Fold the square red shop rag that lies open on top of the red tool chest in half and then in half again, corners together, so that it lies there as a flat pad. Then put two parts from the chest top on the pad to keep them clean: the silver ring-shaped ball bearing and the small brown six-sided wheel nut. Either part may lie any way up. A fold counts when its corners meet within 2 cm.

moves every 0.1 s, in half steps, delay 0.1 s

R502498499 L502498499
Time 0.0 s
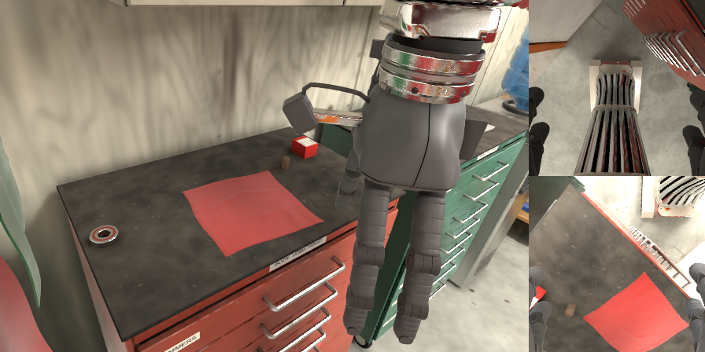C532 R567561413500600500486500401126t518426647i518574647m482574647r482426647e646503433 L529555307500600500514500599126t518574647i518426647m482426647r482574647e544479228

R487506498t500504500i500496500m500496500r500504500e482518510
R463520496t500507500i500493500m500493500r500507500e455524516
R447530495t500510500i500490500m500490500r500510500e443500507
R461522497t500510500i500490500m500490500r500510500e461482497 L498498501
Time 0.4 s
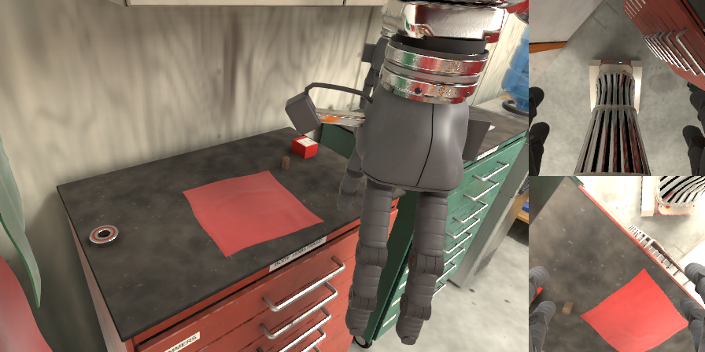C532 R562564412500600500486500401121t518432647i518568647m482568647r482432647e642505435 L529555307500600500514500599126t518574647i518426647m482426647r482574647e544479228

R484506497t500509500i500490500m500490500r500510500e486486496
Rt500507500i500489500m500489500r500511500
Rt500505500i500489500m500489500r500511500
Rt500505500i500489500m500489500r500511500
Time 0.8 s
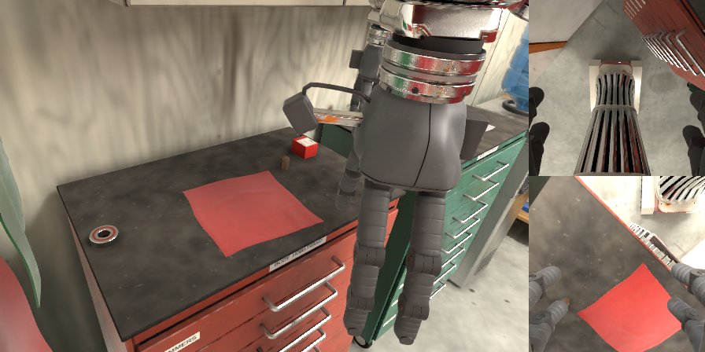C532 R558566412500600500486500401097t518443647i518555647m482555647r482445647e637502434 L529555307500600500514500599126t518574647i518426647m482426647r482574647e544479228

Rt500506500i500489500m500489500r500511500
R500496500t500507500i500489500m500489500r500511500
R502494499t500508500i500489500m500489500r500511500
Rt500509500i500489500m500489500r500511500
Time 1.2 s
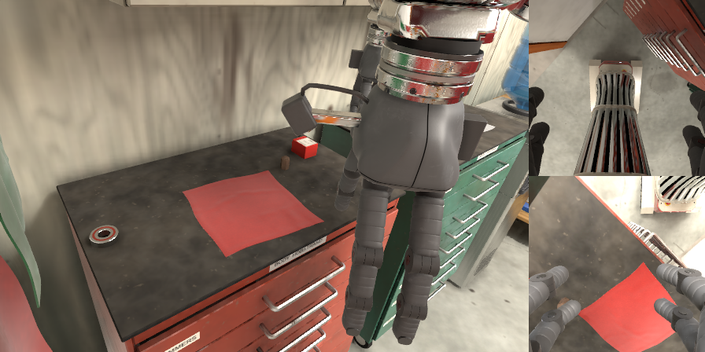C532 R558566412500600500486500401077t518450647i518543647m482543647r482457647e637502434 L529555307500600500514500599126t518574647i518426647m482426647r482574647e544479228

Rt500509500i500488500m500488500r500512500
Rt500509500i500488500m500488500r500512500
Rt500509500i500489500m500489500r500511500
Rt500510500i500494500m500494500r500506500
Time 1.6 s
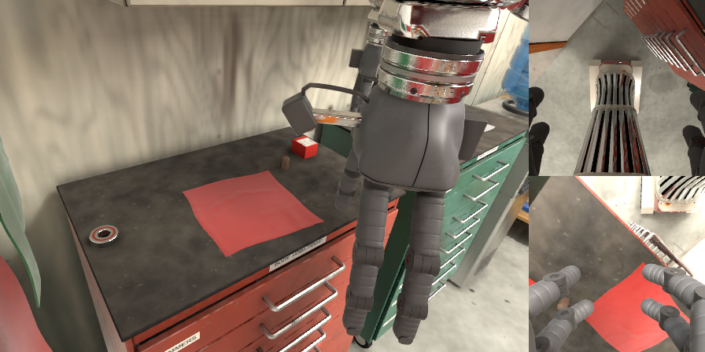C532 R558566412500600500486500401053t518461647i518529647m482529647r482471647e637502434 L529555307500600500514500599126t518574647i518426647m482426647r482574647e544479228

Rt500510500i500496500m500496500r500504500
hold
R501498504500498500500t500506500
R503500508498496501500t500503499i500497499m500497499r500503499
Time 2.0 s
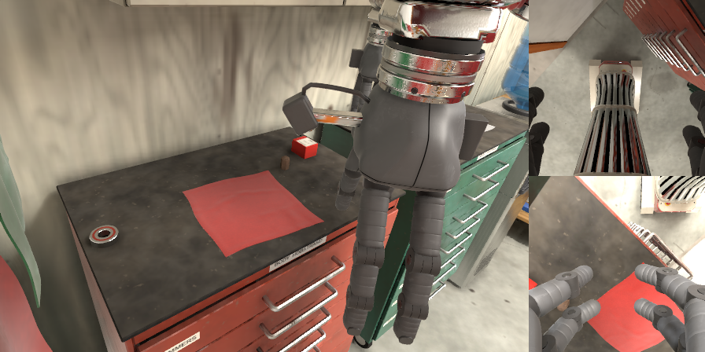C532 R558566412500600500486500401037t518472647i518524647m482524647r482476647e637502434 L529555307500600500514500599126t518574647i518426647m482426647r482574647e544479228

R502502512499492503500t500503500i500500499m500500499r500500499
R503504514497488503500t500502500
R502506518497486503500i500501500m500501500r500499500
R501510521497484503500
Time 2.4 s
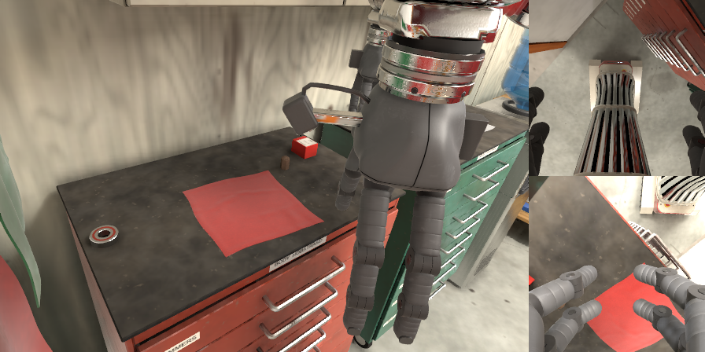C532 R558567415498600498493497400032t518475647i518523646m482523646r482477646e638506435 L529555307500600500514500599126t518574647i518426647m482426647r482574647e544479228

R502512523495480504500
R502516523495476504500
R500520523496472506500e507538508
R497524520496468506500e503544509
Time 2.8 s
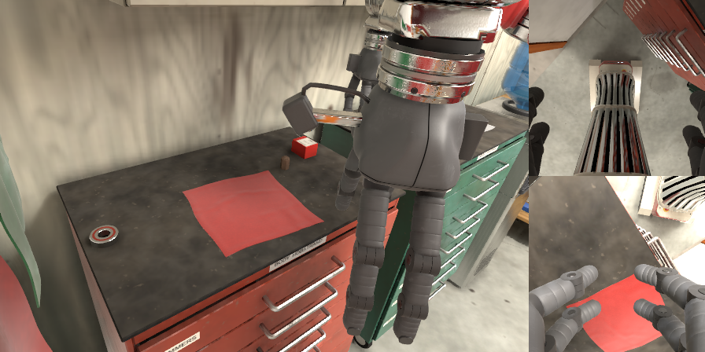C532 R558571420496600494508494401032t518476647i518524646m482524646r482476646e641512437 L529555307500600500514500599126t518574647i518426647m482426647r482574647e544479228

R491526518494466506500e500552511
R488530515494462506500e495554510
R487532511496458506500e486554509
R483532506496454506500e482554509
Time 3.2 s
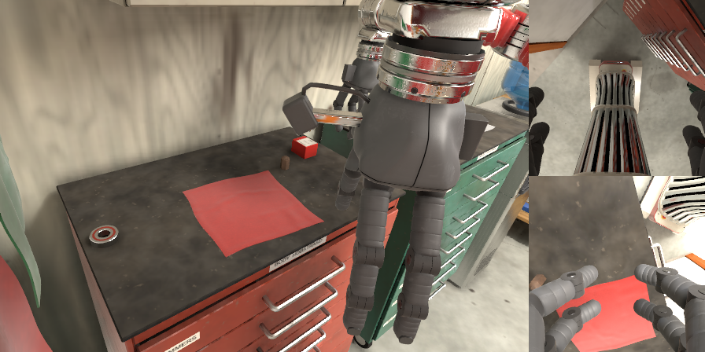C532 R556577423494599488535491407032t518476647i518524646m482524646r482476646e641523439 L529555307500600500514500599126t518574647i518426647m482426647r482574647e544479228

R475534500496452508500e475552507
R471534495498450507500
R467532490499446509500e461550505
R463528485499444509500e456542503
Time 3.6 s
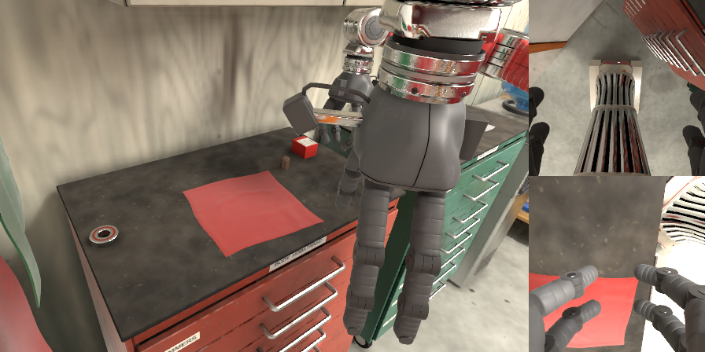C532 R550584423494598483566491425032t518476647i518524646m482524646r482476646e636534441 L529555307500600500514500599126t518574647i518426647m482426647r482574647e544479228

R460526482501442508500e451532500
R456522477503442509500e448530497
R456516477505442509500e447522495
R455514475506442506500e442518493
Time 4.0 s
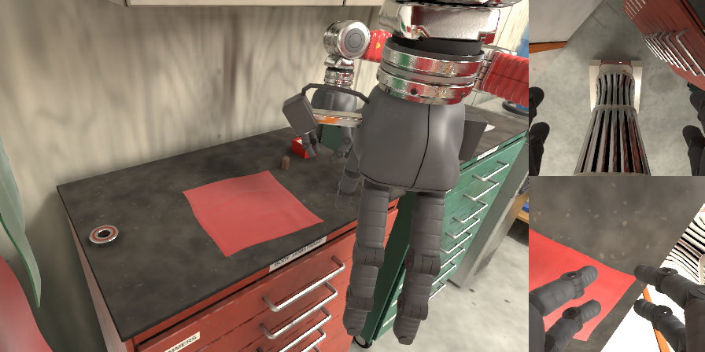C532 R541590419496598482591496459032t518476647i518524646m482524646r482476646e626542441 L529555307500600500514500599126t518574647i518426647m482426647r482574647e544479228

R455508475508444506500e440508492
R456504477508446506500e444504490
R459498479508448506500e445498490
R461494480510452505500e452494489
